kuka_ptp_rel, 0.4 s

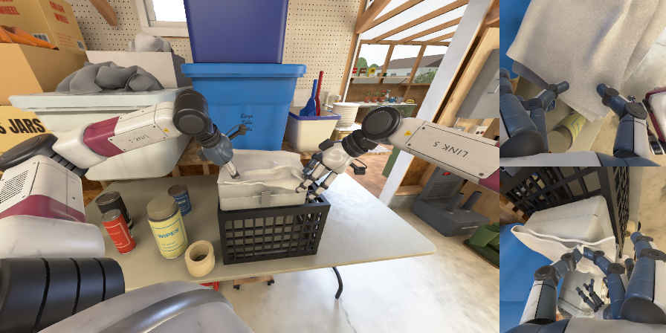R joints 101 -1 92 56 117 60 24, 604 199 1151, 6 66 -75, -86 -35 -37, 0, tips 0 -9 145, 23 78 145, 0 7 148, -23 77 145. L joints 132 85 73 131 81 84 -75, 464 394 1160, 55 7 -83, -39 -86 -33, 42, tips 0 31 145, 23 -102 129, 0 -29 147, -23 -99 132. Torso joints 249. Head 38 28. Camera 125 56 1420, 69 55 -47, 62 -79 0

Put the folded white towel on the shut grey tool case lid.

L: PTP_REL {A1 0.53, A2 2.29, A3 0.27, A4 0.39, A5 0.22, A6 0.70, A7 -1.95}
L: GRIP(42.8)
